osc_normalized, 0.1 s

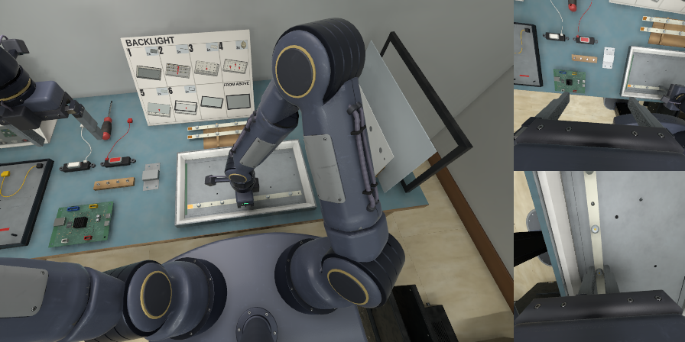R 318 -12 21, 0 0 -100, 100 -1 0, 16. L 388 340 334, 0 0 -100, 0 -100 0, 110. Base. Head -8 62. Camera 36 -8 736, 47 -7 -88, -15 -99 0

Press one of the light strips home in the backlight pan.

[0.000, 0.000, 0.006, 0.000, 0.000, 0.000, 0.73, 0.000, 0.000, 0.000, 0.000, 0.000, 0.000, -1.00, 0.000, 0.000, 0.000, 0.000, 0.000]
